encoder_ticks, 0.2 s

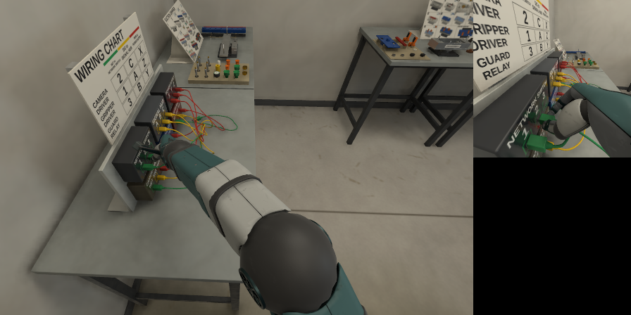R joints -87 44 75 9 58, 65 773 165, -49 46 -74, 71 70 -3, 1, tips 14 37 123, 15 61 125, 6 45 63. Torso joints 598. Base. Head 53 49. Camera -11 235 698, 40 53 -75, 79 -61 0
1058,2546,2901,2150,2704,1,14,37,123,15,61,125,6,45,63,598,0,0,2048,2647,2602

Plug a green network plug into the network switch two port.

1053,2551,2896,2147,2710,0,20,71,105,23,23,103,6,44,64,598,0,0,2048,2646,2601
